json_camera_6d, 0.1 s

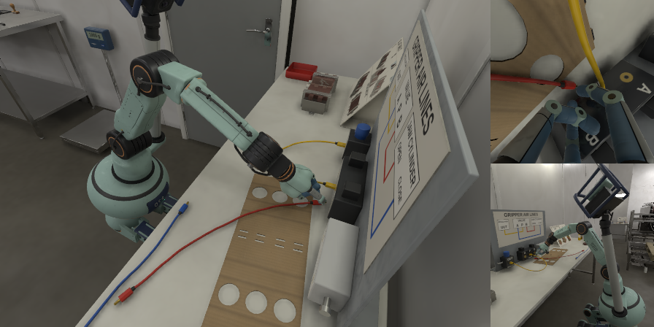R 205 99 757, 65 50 57, 75 -55 -37, 26, tips 0 28 102, 15 8 146, -16 9 146. Base. Camera 618, 1 -74 -67
{"arm": {"position": [0.205, 0.099, 0.757], "rotation": [-0.125, -0.666, 0.736, 0.746, -0.551, -0.373], "gripper": 0.026, "thumb": [0.000, 0.028, 0.102], "index": [0.015, 0.008, 0.146], "middle": [-0.016, 0.009, 0.146]}, "base": [0.000, 0.000, 0.000]}

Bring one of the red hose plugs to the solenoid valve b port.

{"arm": {"position": [0.205, 0.099, 0.757], "rotation": [-0.124, -0.666, 0.736, 0.746, -0.551, -0.373], "gripper": 0.031, "thumb": [0.000, 0.028, 0.102], "index": [0.018, 0.011, 0.146], "middle": [-0.019, 0.011, 0.146]}, "base": [0.000, 0.000, 0.000]}
